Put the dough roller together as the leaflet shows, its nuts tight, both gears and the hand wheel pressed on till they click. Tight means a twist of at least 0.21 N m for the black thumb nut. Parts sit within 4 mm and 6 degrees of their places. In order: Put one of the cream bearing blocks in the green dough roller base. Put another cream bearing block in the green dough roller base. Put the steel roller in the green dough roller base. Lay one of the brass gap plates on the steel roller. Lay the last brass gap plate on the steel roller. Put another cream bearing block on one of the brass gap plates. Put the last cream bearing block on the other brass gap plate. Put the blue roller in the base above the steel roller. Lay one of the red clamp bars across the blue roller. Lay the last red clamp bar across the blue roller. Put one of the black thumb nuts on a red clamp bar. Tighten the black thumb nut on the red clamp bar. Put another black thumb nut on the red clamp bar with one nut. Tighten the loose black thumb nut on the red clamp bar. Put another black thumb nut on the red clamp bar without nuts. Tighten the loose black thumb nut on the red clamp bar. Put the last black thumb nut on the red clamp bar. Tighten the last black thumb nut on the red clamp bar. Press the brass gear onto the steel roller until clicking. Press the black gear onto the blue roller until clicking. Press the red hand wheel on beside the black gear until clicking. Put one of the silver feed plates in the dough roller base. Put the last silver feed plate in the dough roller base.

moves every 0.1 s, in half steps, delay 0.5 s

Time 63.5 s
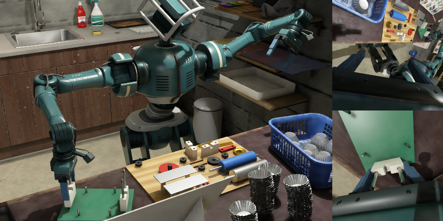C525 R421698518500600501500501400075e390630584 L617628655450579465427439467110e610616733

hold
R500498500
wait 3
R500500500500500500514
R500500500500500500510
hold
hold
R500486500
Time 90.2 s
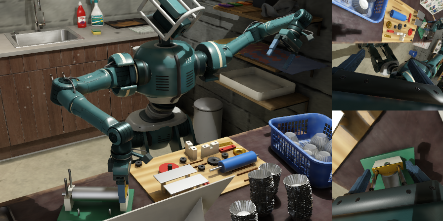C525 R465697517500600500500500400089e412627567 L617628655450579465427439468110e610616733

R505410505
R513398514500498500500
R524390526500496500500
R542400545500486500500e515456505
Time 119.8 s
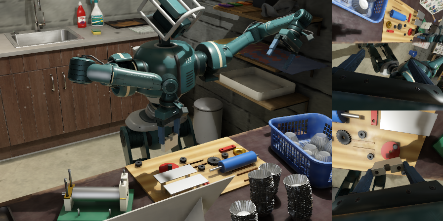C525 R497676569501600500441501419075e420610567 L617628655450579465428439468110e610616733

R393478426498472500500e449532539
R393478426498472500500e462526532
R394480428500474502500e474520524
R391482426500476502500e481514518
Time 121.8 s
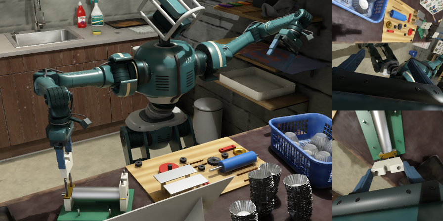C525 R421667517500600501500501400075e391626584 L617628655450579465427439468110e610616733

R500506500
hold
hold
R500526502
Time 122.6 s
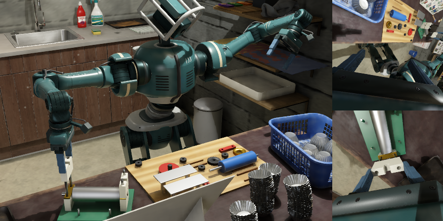C525 R421671517500600500500500400075e391627585 L617628655450579465427439468110e610616733

R500528500
R500514500
hold
hold
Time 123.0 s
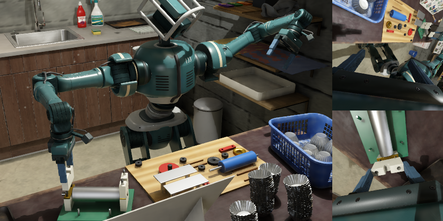C525 R420681517500600500500500400075e390629585 L617628655450579465427439467110e610616733

R500500500500500500514
R500500500500500500510
hold
hold
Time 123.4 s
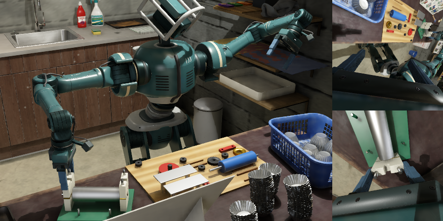C525 R421687518500600500500500400075e389630585 L617628655450579465427439468110e610616733

R500484500
R502456500
R511424504e505478497
R527400511
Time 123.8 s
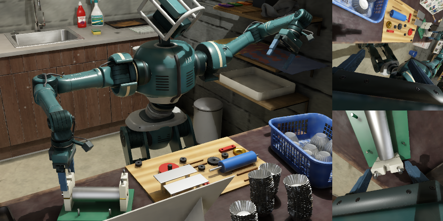C525 R421687518500600500500500400085e389630585 L617628655450579465427439468110e610616733

R551402522500496500500
R580424533500494500500
R602452541500492500500
R613482545502490502500e526472478
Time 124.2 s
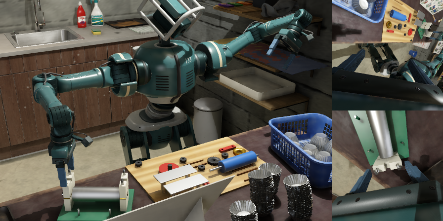C525 R421680518500600500500500400085e390630585 L617628655450579465427439468110e610616733

R620506547502488502500e533472473
R617520546500488500500e535476472
R617530546502488498500e544480467
R615534546502488498500e552480463
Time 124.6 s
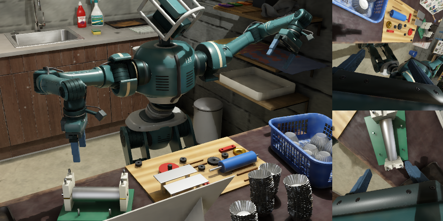C525 R434662523500600499503499400085e392624584 L617628655450579465427439468110e610616733

R617536546500486498500e560480461
R618536548500486498500e571480459
R618536548502486500500e582480459
R617536546500486498500
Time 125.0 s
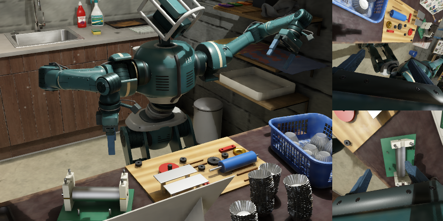C525 R459663533499600499511500401085e399618578 L617628655450579465427439468110e610616733

R617536546500486498500
R617536546500486498500
R619536545500486498500
R617534544500488498500e615500483
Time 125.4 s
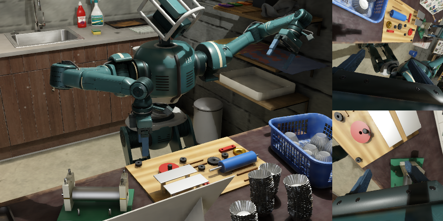C525 R487671544499600500522500403085e416613568 L617628655450579465427439468110e610616733

R617536546502488500500e618506490
R617536546500488500500e618514499
R617536546500486498500e618520507
R617534546500486498500e616522517
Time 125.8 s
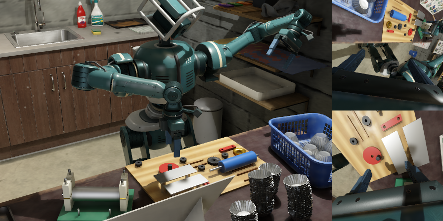C525 R508678553499600500531500405085e432612562 L617628655450579465427439467110e610616733

R617534546500488498500
R617534544500490498500
R608532541500490498500
R593528536500492498500
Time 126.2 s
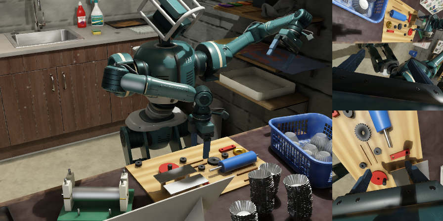C525 R533685563499600500540501408085e458613560 L617628655450579465427439467110e610616733

R566520523
R530508508500498498500
hold
R500500498
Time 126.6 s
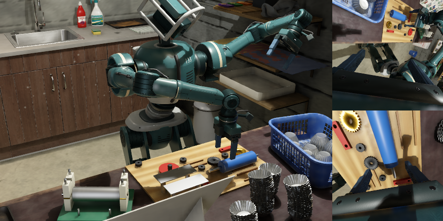C525 R561693574499600501548501412085e489621568 L617628655450579465427439467110e610616733

hold
R500516498500500500477
R499544496
R500558498
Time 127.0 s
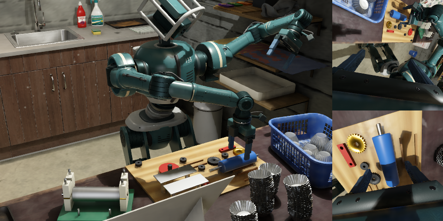C525 R569696578499600501550501413085e497625572 L617628655450579465427439467110e610616733

R500550500
R500530500498500498500
hold
hold
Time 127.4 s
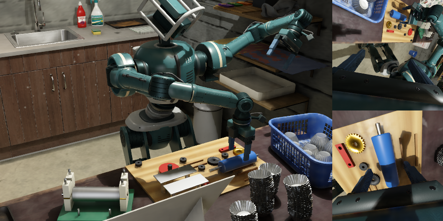C525 R569698577499600501550501413075e497625572 L617628655450579465427439468110e610616733

hold
hold
hold
R500500500500500500460
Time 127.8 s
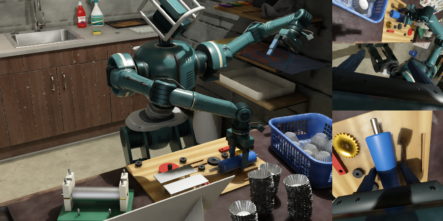C525 R569707577500600500550500414062e498631572 L617628655450579465427439468110e610616733

R500500500500500500460
R500500500500500500460
R500500500500500500460
R500500498500500500490
R500500498500500500490
R500492500500500500490
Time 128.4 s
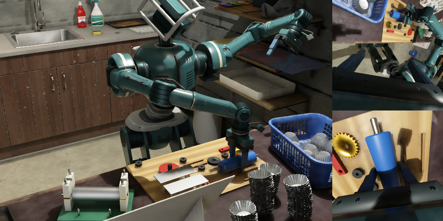C525 R569707577500600500550500413054e497631572 L617628655450579465427439468110e610616733

R500478500
R500456500
R500440500
R502434502
R500440502
R500456500
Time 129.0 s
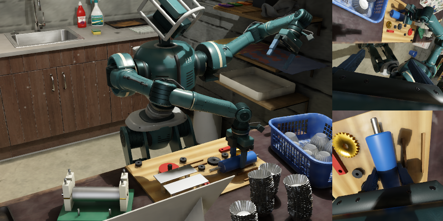C525 R569707577500600500550500414047e497631572 L617628655450579465428439468110e610616733

R500478500
hold
hold
R471488487500502500500
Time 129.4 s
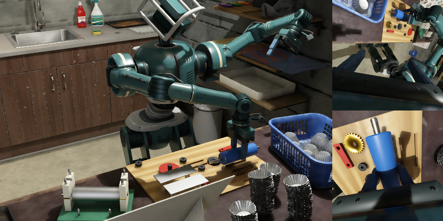C525 R569695577500600500550500414047e496623572 L617628655450579465428439468110e610616733

R439480471500506500500e443472469
R414470456500510500500e419464461
R401466453500510500500e402466461
R394464450500512502500e395470466
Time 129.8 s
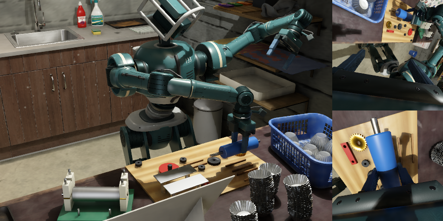C525 R569691577500600500550500414047e496622572 L617628655450579465428439467110e610616733

R394464450500514502500e395476474
R394464450502514502500e393478483
R394464452502512500500e392480491
R392464452500514500500
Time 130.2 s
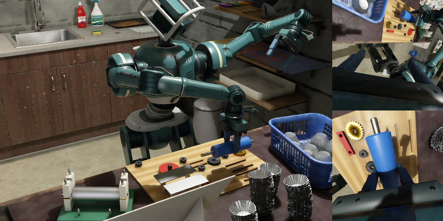C525 R558688572500600500547500412047e485618567 L617628655450579465428439468110e610616733

R392464450498516502500
R392464448500514502500
R394464450500514502500
R392464450500516500500e410500520
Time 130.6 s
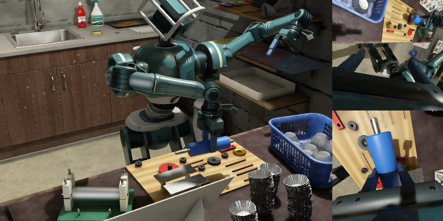C525 R536680561500600500538500408047e462612561 L617628655450579465428439468110e610616733

R394466450500516500500e415500525
R394464450500514500500e420504528
R394466450500514502500e428510529
R394466448500514502500e437512529
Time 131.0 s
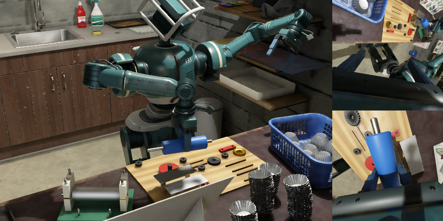C525 R513673551500600500529500404047e439610561 L617628655450579465428439468110e610616733

R394468450500514500500e443512530
R392474450498514500500e448518527
R392486450498512502500e456516525
R396506450500510502500
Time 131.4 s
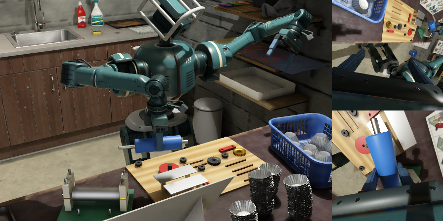C525 R490666540500600500518500402047e420611566 L617628655450579465428439468110e610616733

R400528451500510500500
R419556461
R443574473498504502500
R471572486
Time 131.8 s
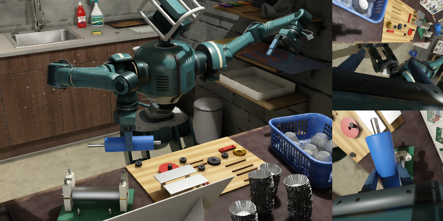C525 R467660529500600500507500400047e407615573 L617628655450579465428439468110e610616733

R491556496500500500500
R500530500
hold
hold
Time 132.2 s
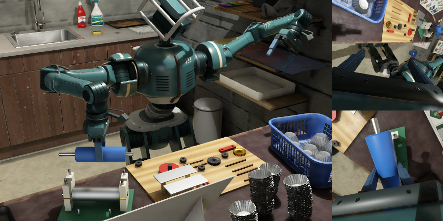C525 R447667519500600500501500400047e400620577 L617627655450579465427439468110e610616733

hold
hold
hold
hold
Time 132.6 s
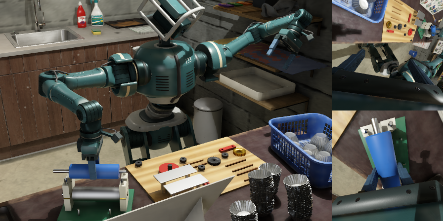C525 R443679517500600500500500400047e398625577 L617627655450579465427439467110e610616733

hold
R500498500500500502500
R500502500
R500516500
R500526500
R498528500
R500522500e500500500
R500518502e500498500
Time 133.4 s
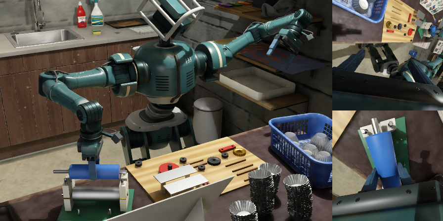C525 R443679517499600500500500400047e398624577 L617628655450579465427439467110e610616733

R502514502
R500508500
hold
hold
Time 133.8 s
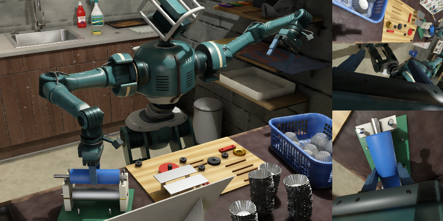C525 R443684517499600501500501400047e399626576 L617628655450579465427439467110e610616733

hold
R500500500498500502540
R500500500498500502540
R498500502500500500540
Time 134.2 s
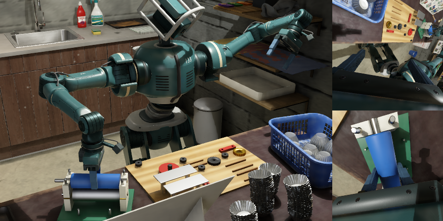C525 R443688517499600501500501400047e399626576 L617628655450579465427439467110e610616733

R498500502502500500533
R500500500
hold
hold
hold
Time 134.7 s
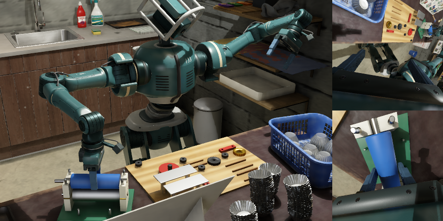C525 R443688517499600500500500400061e398626577 L617628655450579465427439468110e610616733

R500486500
R504458501
R526436509500498500500
R562434524500494500500
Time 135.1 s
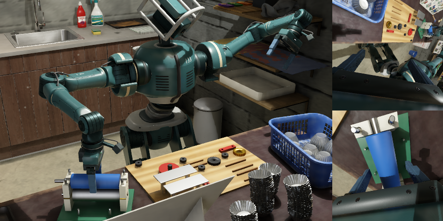C525 R443688517499600500500500400089e399626576 L617628655450579465427439468110e610616733

R595448534500488500500
R614470540500484500500e547466472
R621488545500480500500
R623500545500478500500
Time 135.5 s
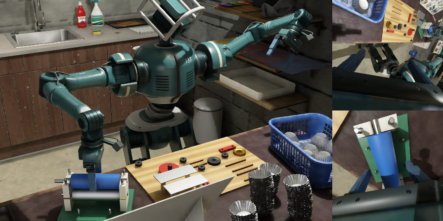C525 R443684517499600500500500400089e399625576 L617628655450579465427439467110e610616733

R623508545502478500500
R623512545502476498500e579482466
R621514545500476498500e584482471
R621516545500476498500e591488474
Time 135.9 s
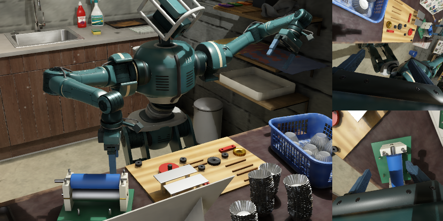C525 R461673524499600500508500400089e405619572 L617628655450579465427439468110e610616733

R621520543500478498500
R619526543500478498500
R617540542500480498500
R610554539500482500500
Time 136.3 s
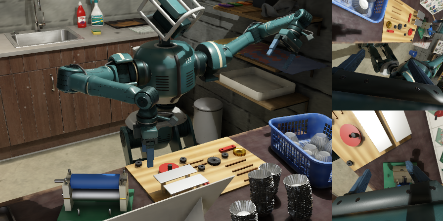C525 R488674534499600500525501403089e421615565 L617628655450579465427439467110e610616733

R590566533500486500500
R559572521500492498500e561532498
R531560510e535522499
R509530502e514510499
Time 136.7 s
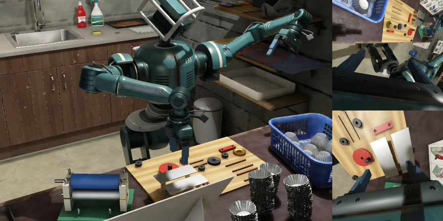C525 R514679543499600500541500409089e442614560 L617628655450579465427439467110e610616733

Re498506498
hold
hold
R500524500
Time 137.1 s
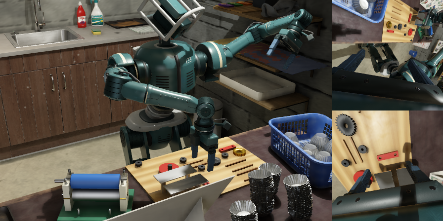C525 R533692550499600500550501413089e461620558 L617628655450579465427439467110e610616733

R500548500
R498558500
R498552498
R500540500
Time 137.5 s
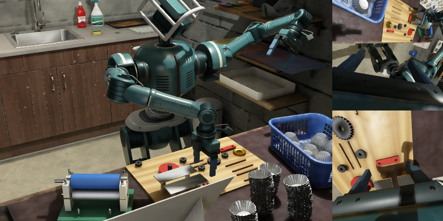C525 R534696551500600500550500413089e462622558 L617628655450579465427439468110e610616733

R500526500
R500512500
hold
R500500500
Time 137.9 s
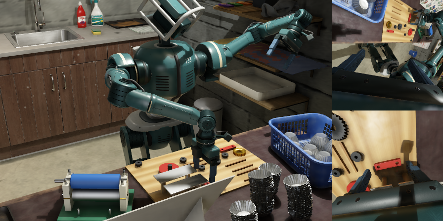C525 R534704551500600500550500413089e463626558 L617628655450579465427439467110e610616733

hold
hold
hold
R500500498
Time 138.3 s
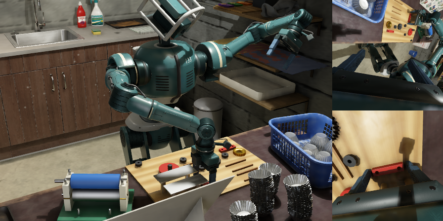C525 R534710551500600500550500413089e464629557 L617628655450579465427439468110e610616733

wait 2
R498502500
hold
R500500500
R500498500500500500460
R500500500500500500460
R500500500500500500460
R500500500500500500460
R500500500500500500490
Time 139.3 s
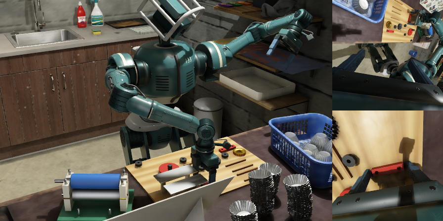C525 R534710551500600500550500413089e464629557 L617628655450579465427439468110e610616733

R500500500500500500490
R500492500500500500490
R500476500
R500458500
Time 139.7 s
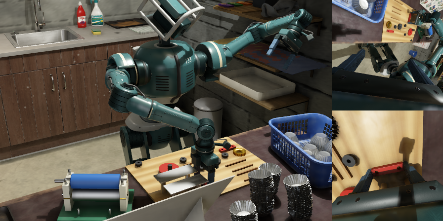C525 R534710551500600500550500413075e464629557 L617628655450579465427439468110e610616733

R500444500
R500440500e497462505
R500446502e497466505
R500460502
hold
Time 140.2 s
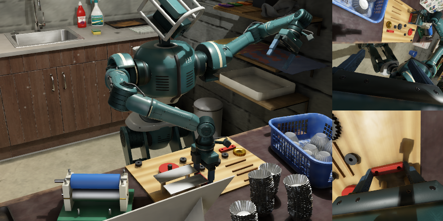C525 R534707551500600500550500413075e463628557 L617628655450579465427439468110e610616733

hold
hold
hold
R482474489500502500500
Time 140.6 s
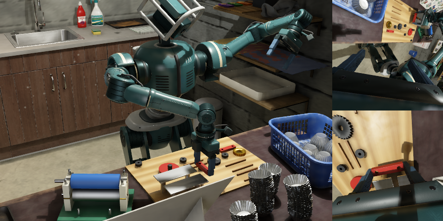C525 R534695551500600500550500413075e462621558 L617628655450579465428439468110e610616733

R456448476500506500500
R425442462502514500500
R403452454502520502500
R392462448500524502500
R389468447500528502500
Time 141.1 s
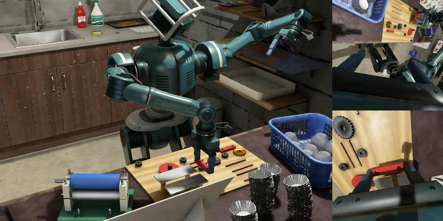C525 R534694551500600500550500413075e462620558 L617628655450579465427439468110e610616733

R387472445500530502500e414492519
R387474445500530502500e421494522
R389476445498528502500e427500523
R387478445498526502500e433504524
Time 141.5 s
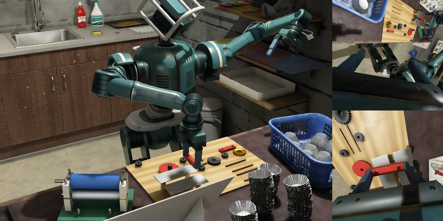C525 R516682542500600500540500408075e442615559 L617628655450579465428439468110e610616733

R391484446500524502500e442508524
R398490451500522502500e451508522
R423504462500514502500
R450514475498506500500
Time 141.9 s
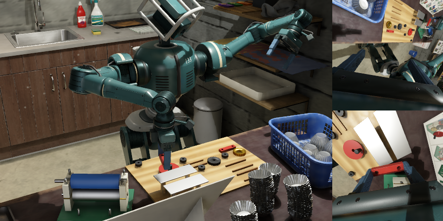C525 R495677532499600501522501402075e428615562 L617628655450579465428439468110e610616733

R477512488498502500500
R493504497
hold
hold
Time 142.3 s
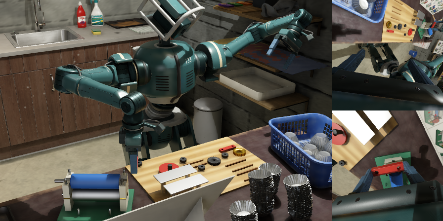C525 R472674520498600501503501400075e415616567 L617628655450579465427439468110e610616733

hold
R502508500
R502514500502502500500
R502514500
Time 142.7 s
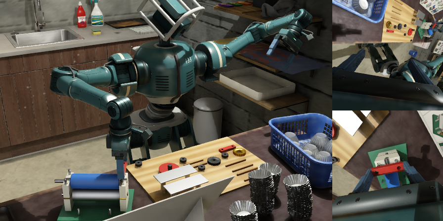C525 R465676517498600500500500400075e412618568 L617628655450579465427439468110e610616733

R500512500
R500510500
R500510500
R500506500
hold
